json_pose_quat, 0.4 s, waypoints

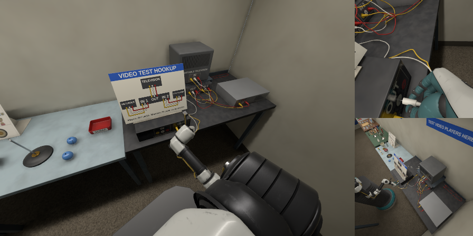R 423 -392 43, 73 3 -69, -29 -89 -34, 0, tips 15 36 124, 17 58 125, 7 45 63, -10 43 56, -22 42 51. Base. Head -38 45. Camera 65 -54 669, 54 -43 -72, -62 -79 1
{"arm": {"position": [0.423, -0.392, 0.043], "rotation": [0.105, -0.895, 0.204, -0.382], "gripper": 0.000, "thumb": [0.015, 0.036, 0.124], "index": [0.017, 0.058, 0.125], "middle": [0.007, 0.045, 0.063], "ring": [-0.010, 0.043, 0.056], "little": [-0.022, 0.042, 0.051]}, "base": [0.000, 0.000, 0.000], "head": [-0.667, 0.790]}

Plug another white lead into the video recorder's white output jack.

{"arm": {"position": [0.427, -0.394, 0.043], "rotation": [0.105, -0.895, 0.204, -0.383], "thumb": [0.017, 0.051, 0.119], "index": [0.019, 0.042, 0.119], "ring": [-0.010, 0.042, 0.056], "little": [-0.021, 0.042, 0.050]}}
